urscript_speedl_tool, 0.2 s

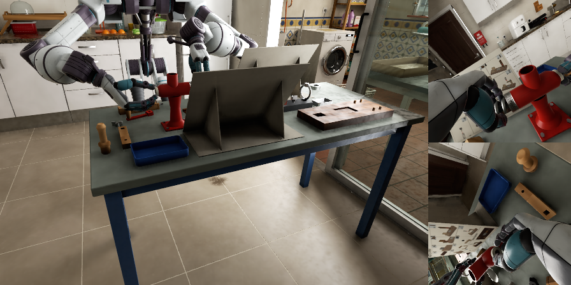R -227 302 944, 92 0 40, 17 91 -39, 18, tips 21 39 153, 34 77 155, 9 77 155. L -51 295 1021, 6 97 -25, -38 26 89, 32, tips 21 -32 153, 34 -84 154, 8 -84 154. Base. Camera 1230, 1 47 88, 100 -1 0

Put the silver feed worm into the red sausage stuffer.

speedl(in_tool([0.000, 0.000, 0.000, 0.00, 0.00, 0.00]), a=5) # right
rq_move(219) # right
set_thumb([0.000, 0.000, 0.000]) # right
set_index([0.000, 0.000, 0.000]) # right
set_middle([0.000, 0.000, 0.000]) # right
speedl(in_tool([0.013, 0.000, 0.001, 0.00, 0.00, 0.00]), a=5) # left
rq_move(219) # left
set_thumb([0.000, 0.000, 0.000]) # left
set_index([0.000, 0.000, 0.000]) # left
set_middle([0.000, 0.000, 0.000]) # left
set_base([0.000, 0.000, 0.00])
